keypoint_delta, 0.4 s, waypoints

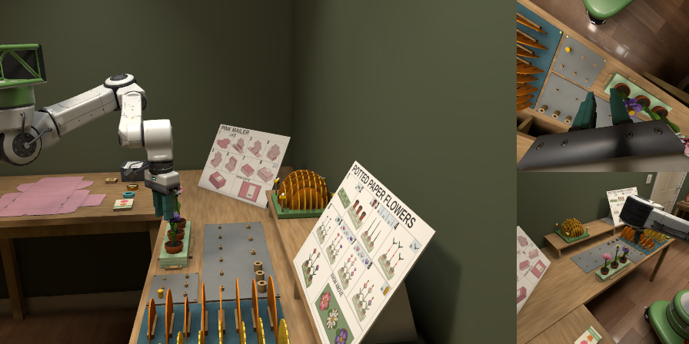R -265 475 1189, 0 100 1, -74 -1 67, 27. Base. Camera 1445, 0 29 96, 100 1 0

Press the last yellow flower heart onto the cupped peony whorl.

R501601387507499505496500490 B500500500
